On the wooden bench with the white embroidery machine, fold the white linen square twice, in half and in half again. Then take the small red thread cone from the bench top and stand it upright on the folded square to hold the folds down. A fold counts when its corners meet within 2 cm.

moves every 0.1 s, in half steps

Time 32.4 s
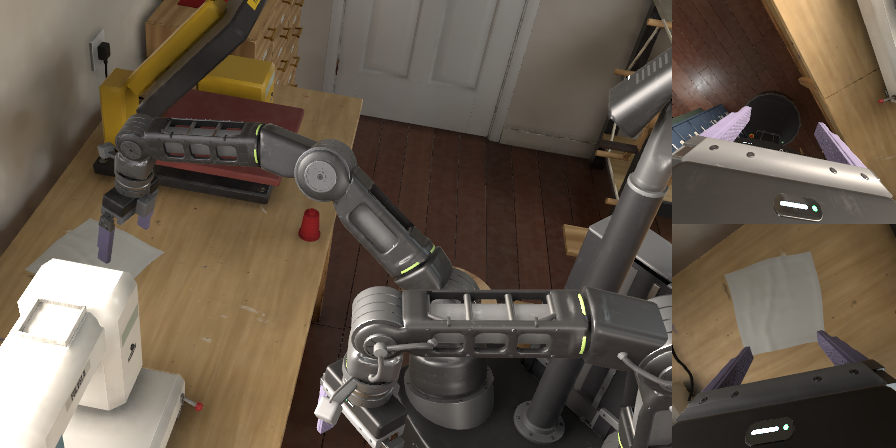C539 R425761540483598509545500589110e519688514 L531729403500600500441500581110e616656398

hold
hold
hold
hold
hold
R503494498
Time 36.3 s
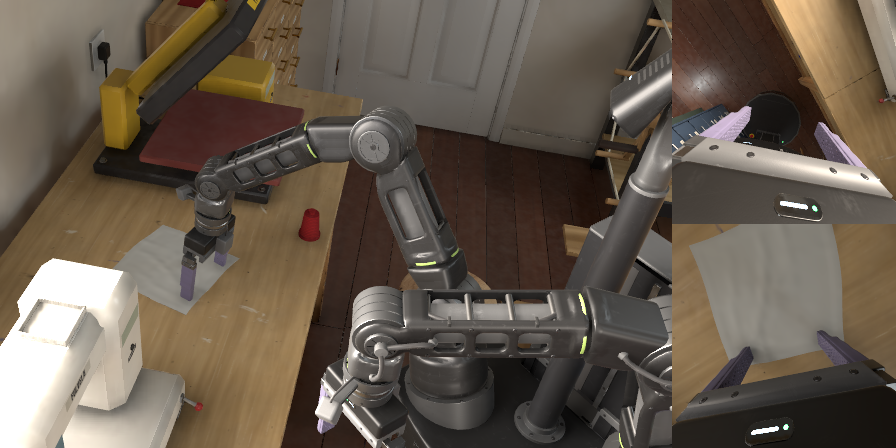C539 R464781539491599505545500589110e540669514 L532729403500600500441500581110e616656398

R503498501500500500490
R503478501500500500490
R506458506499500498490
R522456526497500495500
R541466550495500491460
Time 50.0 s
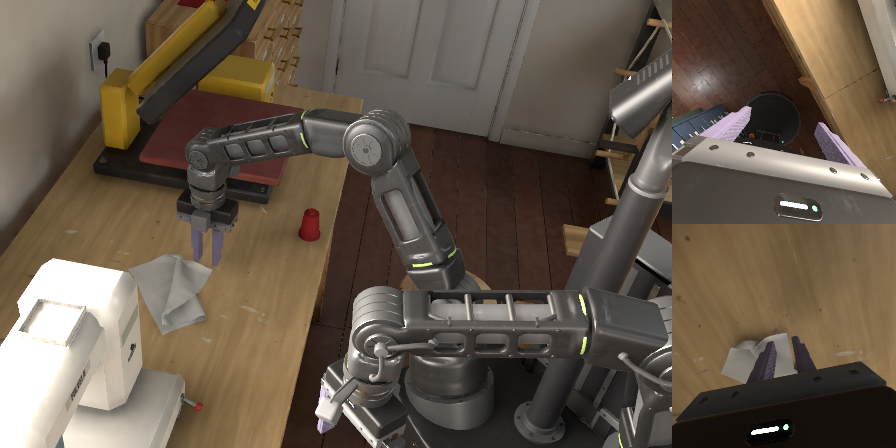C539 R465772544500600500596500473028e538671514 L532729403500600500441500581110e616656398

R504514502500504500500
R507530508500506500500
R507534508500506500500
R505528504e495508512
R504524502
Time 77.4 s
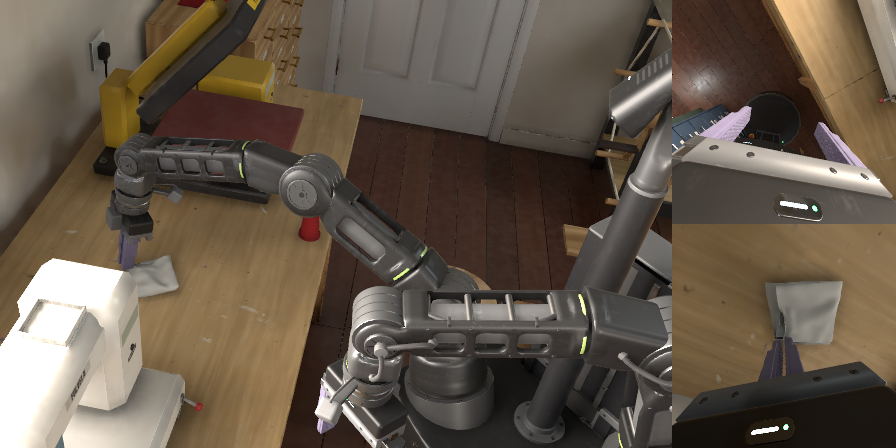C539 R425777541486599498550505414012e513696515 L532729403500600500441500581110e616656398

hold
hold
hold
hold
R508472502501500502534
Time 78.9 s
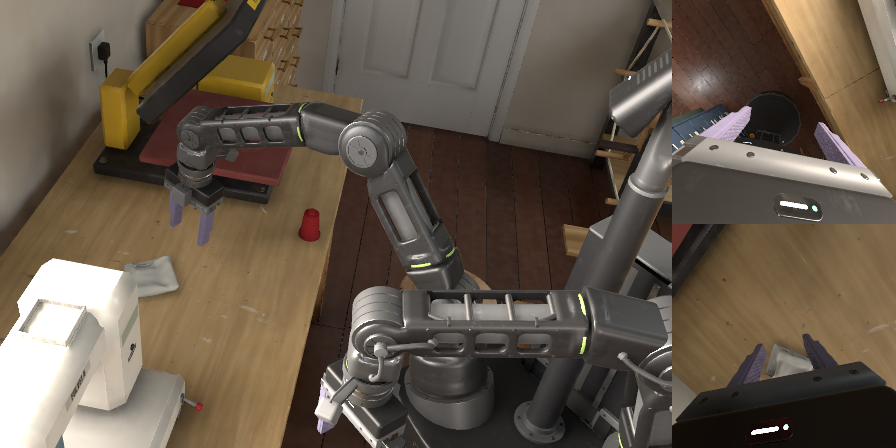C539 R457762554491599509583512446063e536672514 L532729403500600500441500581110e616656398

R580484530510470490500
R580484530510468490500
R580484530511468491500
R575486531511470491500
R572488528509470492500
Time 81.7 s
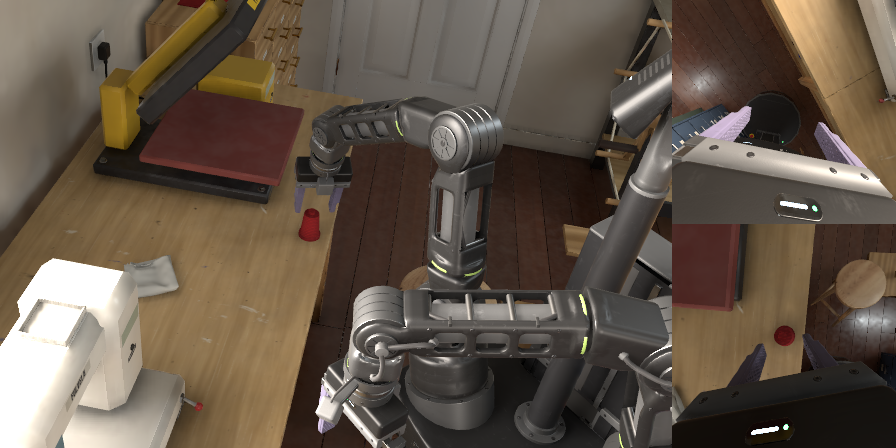C539 R519761579495595529599500516063e568656500 L532729403500600500441500581110e616656398

R500544516
R499546514500500500500
R500544512
R502534511
R501518506
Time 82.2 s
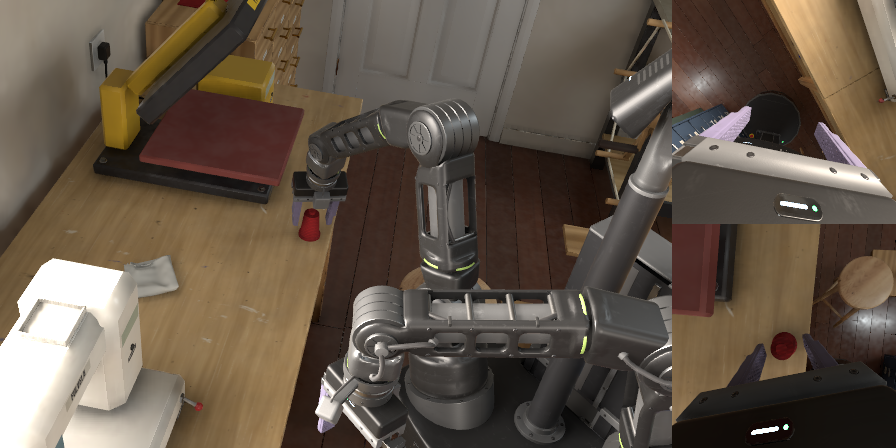C539 R518773583495596529599500516063e561659506 L532729403500600500441500581110e616656398

hold
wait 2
R501498497500500500460
R502498499500500500460
R502498499500500500460
hold
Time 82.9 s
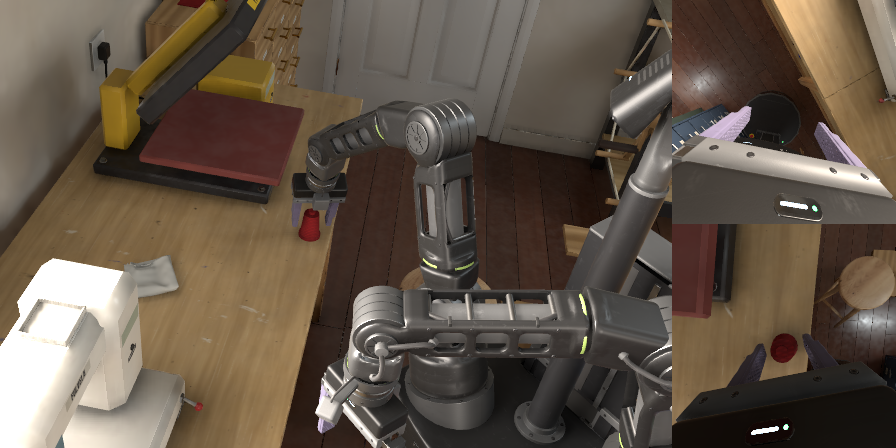C539 R518774584495596529599500516063e560659507 L532729403500600500441500581110e616656398

hold
R502500499500500500460
R502500499500500500460
R502498499500500500463
hold
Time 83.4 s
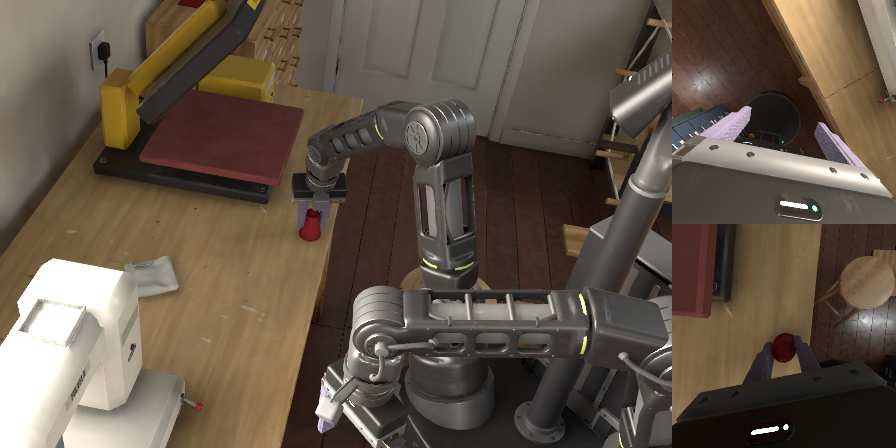C539 R518774584496596529599500516035e560659507 L532729403500600500441500581110e616656398

hold
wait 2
R500472493
R497446488
R486446480500492500500
R469460474500482500500
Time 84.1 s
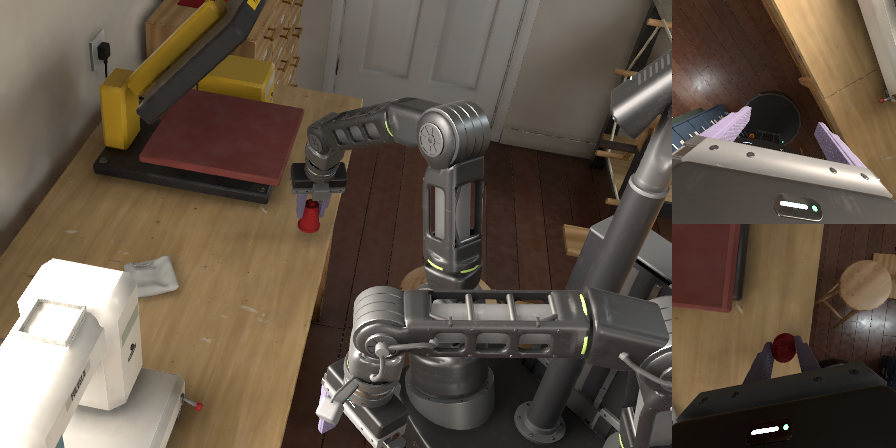C539 R516765581494595529598500520035e565658503 L532729403500600500441500581110e616656398

R454476469500474500500
R446488466500468500500
R440496463500464500500
R438496460498464501500
R438496460499464503500
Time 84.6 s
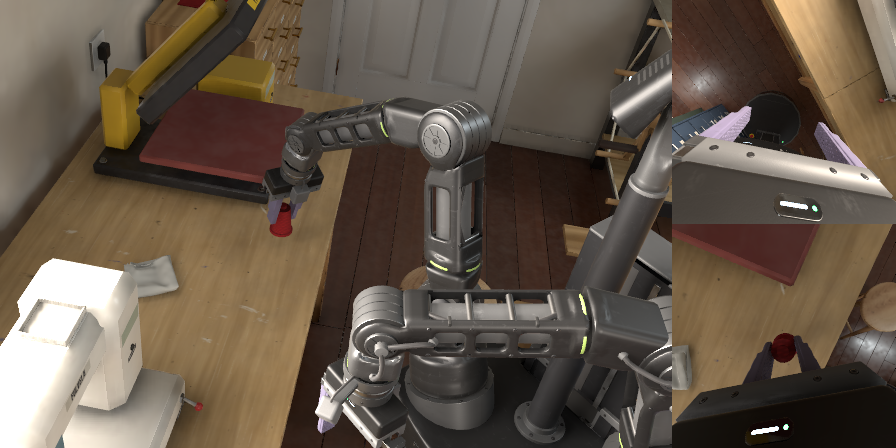C539 R500762571486596525587500550035e565657503 L532729403500600500441500581110e616656398

R438496460501464502500
R436494461500464500500
R436494461500464500500
R438496460500464500500
R437496458499466503500
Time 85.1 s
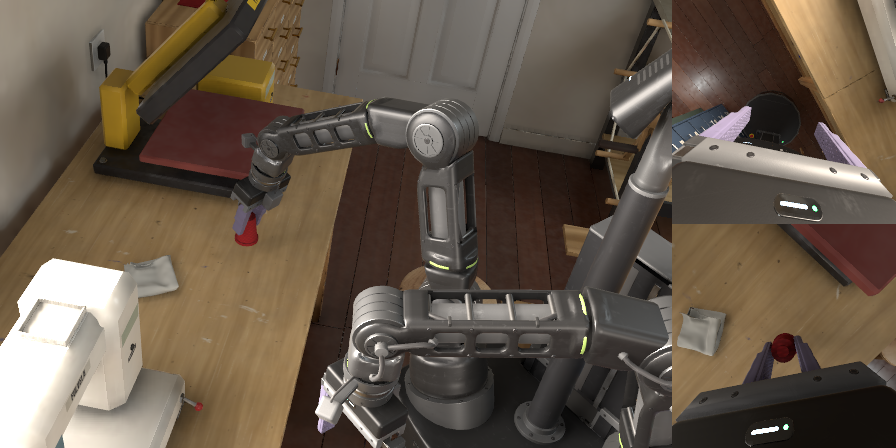C539 R481761560478596519565499576035e561659505 L532729403500600500441500581110e616656398

R428496456499466503500
R421496451500464500500
R415498448500464500500
R411498445501466502500
R410496443499468503500
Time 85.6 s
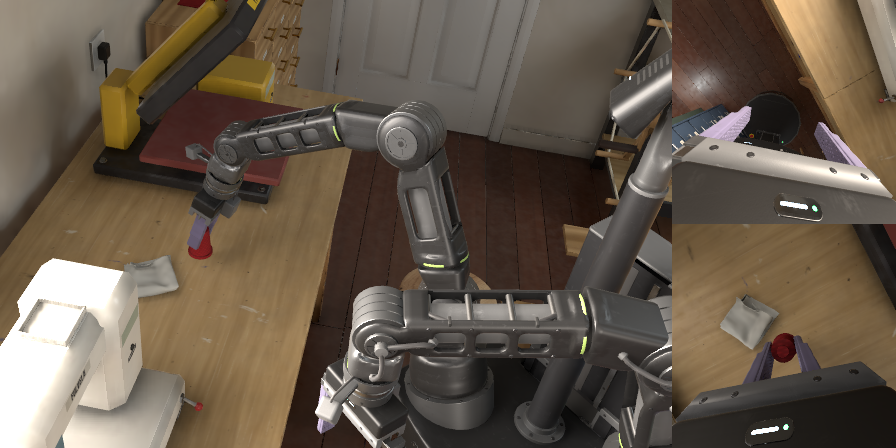C539 R458761546473596511536500593035e550663508 L532729403500600500441500581110e616656398

R409496442499466503500
R410498443501466502500
R412500447501468502500
R430510462501474502500
R453520479499482503500
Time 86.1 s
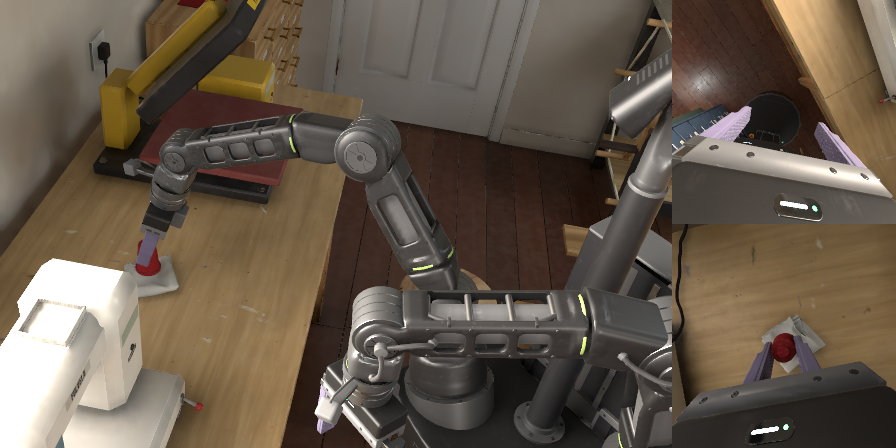C539 R435763533471596503508500600035e534671509 L531729403500600500441500581110e616656398

R475530501499492503500
R488536516
R492530523500500500500e482522517
R493518527
R495512524
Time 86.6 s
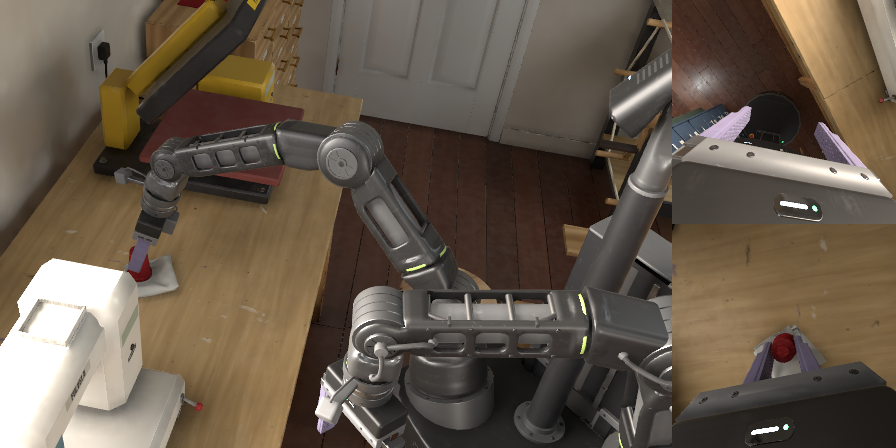C539 R431771538471596502506500600035e528677512 L532729403500600500441500581110e616656398

R497512515
hold
R501500502
hold
hold
hold
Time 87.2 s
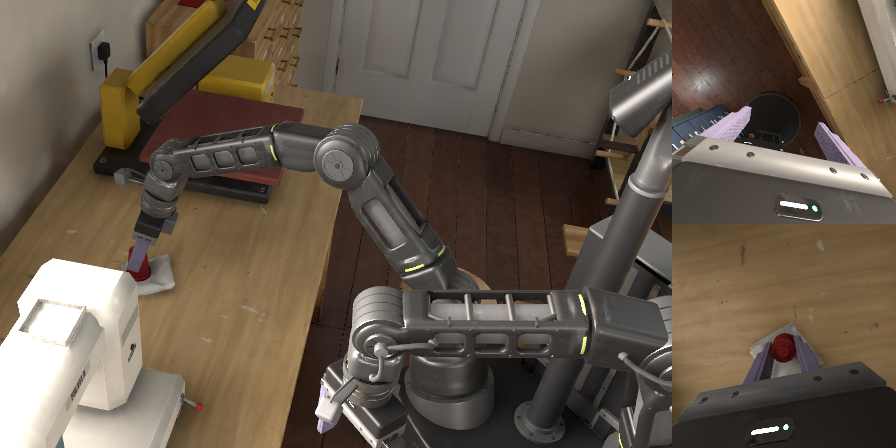C539 R430773539471596502506500600035e526679513 L532729403500600500441500581110e616656398

hold
hold
R504498500500500500527
hold
hold
hold
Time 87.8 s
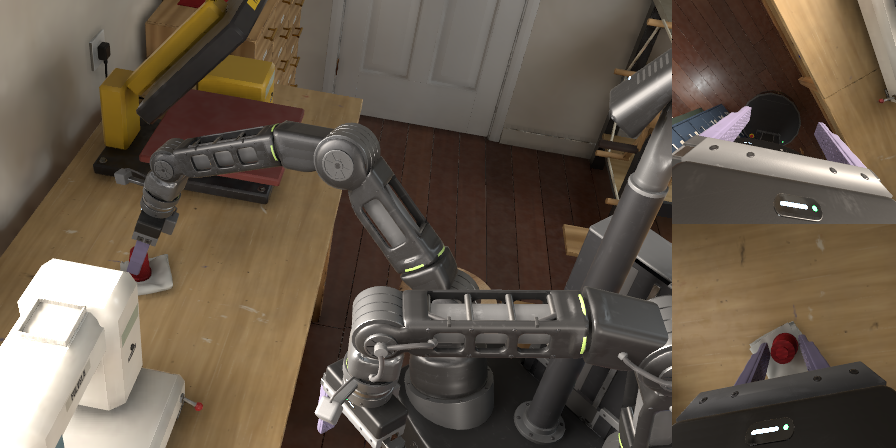C539 R431773540471596502506500600054e527679513 L532729403500600500441500581110e616656398

hold
hold
hold
hold
R509474499
R518450499
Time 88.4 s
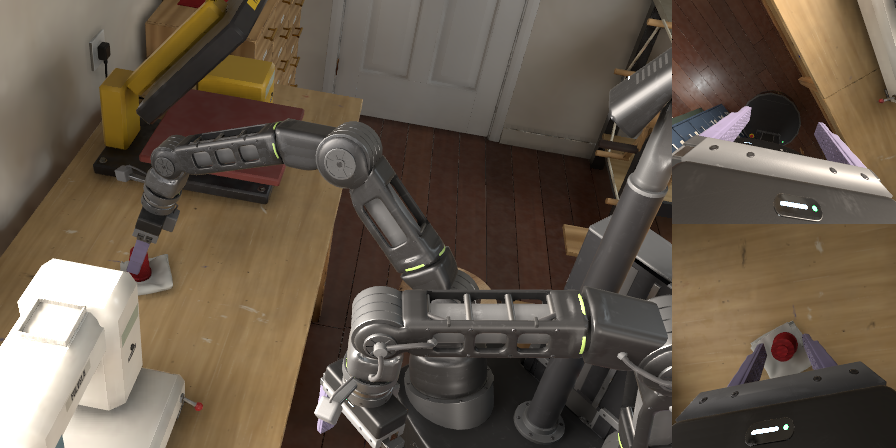C539 R431769540471596502506500600062e527678513 L531729403500600500441500581110e616656398

R526432497
R534428494
R549432485
R564440479
R575448473
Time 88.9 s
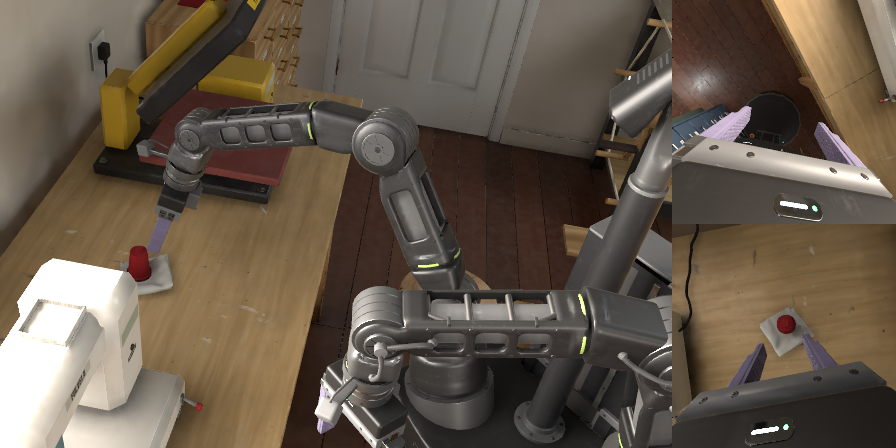C539 R444752536470595502506500600062e541667510 L532729403500600500441500581110e616656398

R579458469
R567468473
R549478481
R526488490
hold
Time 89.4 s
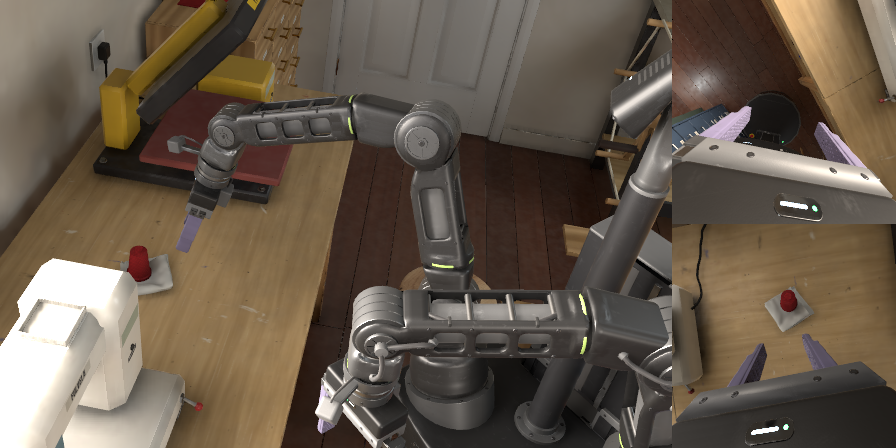C539 R457746531470595502506500600062e556660505 L532729403500600500441500581110e616656398

hold
hold
hold
hold
hold
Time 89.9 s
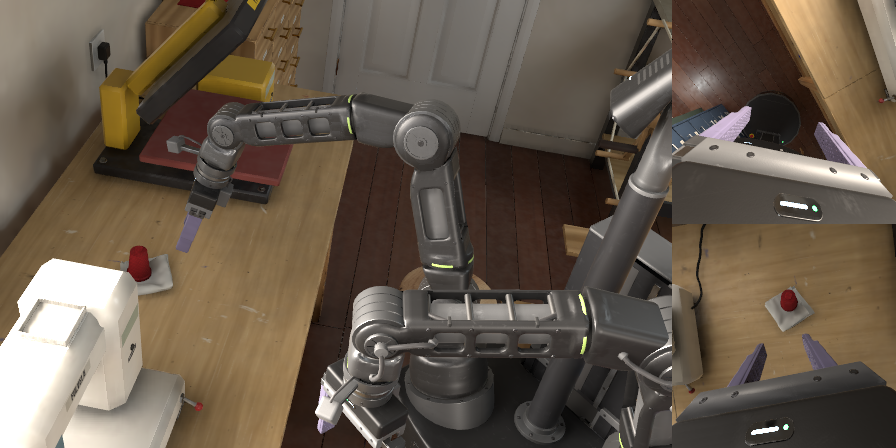C539 R457746531471596502506500600062e555660506 L532729403500600500441500581110e616656398

hold
hold
hold
hold
hold
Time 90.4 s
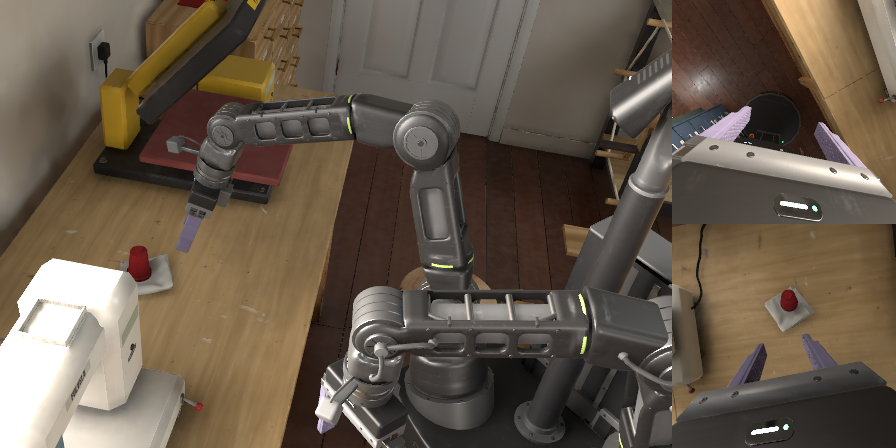C539 R457746531471596502506500600062e555660506 L532729403500600500441500581110e616656398

done
